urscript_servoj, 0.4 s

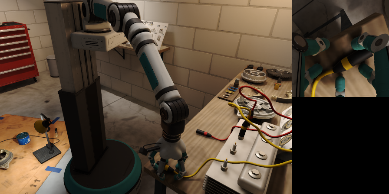R joints 43 84 46 0 51 -117, 568 -472 19, 0 0 -100, 27 96 0, 64, tips 0 -40 147, 38 -13 147, 24 32 147, -24 32 146, -38 -12 146. Torso joints 891. Base. Camera 628 -977 586, -25 84 -48, 96 29 2
servoj([0.7486, 1.4631, 0.7947, -0.0007, 0.8857, -2.0433])
rq_move(151)
set_thumb([0.000, -0.040, 0.147])
set_index([0.038, -0.013, 0.147])
set_middle([0.024, 0.032, 0.147])
set_ring([-0.024, 0.032, 0.146])
set_little([-0.038, -0.012, 0.146])
set_torso([0.891])
set_base([0.000, 0.000, 0.0000])

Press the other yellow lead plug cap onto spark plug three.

servoj([0.7484, 1.4668, 0.7914, 0.0001, 0.8837, -2.0434])
rq_move(162)
set_thumb([0.000, -0.036, 0.147])
set_index([0.034, -0.011, 0.147])
set_middle([0.021, 0.029, 0.147])
set_ring([-0.021, 0.029, 0.146])
set_little([-0.035, -0.011, 0.146])
set_base([0.000, 0.000, 0.0001])
